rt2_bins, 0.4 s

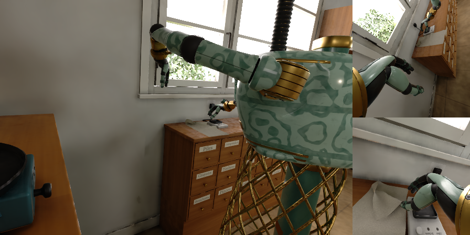R 243 -589 832, 60 3 -80, 35 -91 22, 34, tips 13 16 105, 18 63 105, 4 63 105. L 432 -104 1035, 0 1 -100, -9 100 1, 46, tips 13 -9 105, 17 -69 105, 3 -69 105. Camera 217 682 1088, 19 -96 -22, -98 -21 7

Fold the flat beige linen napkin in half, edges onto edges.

0 130 130 128 85 134 156 147 128 128 128 128 128 128 128 128 128 128 128 128 128 128 128 108 128 128 128 128 128 128 128 128 128
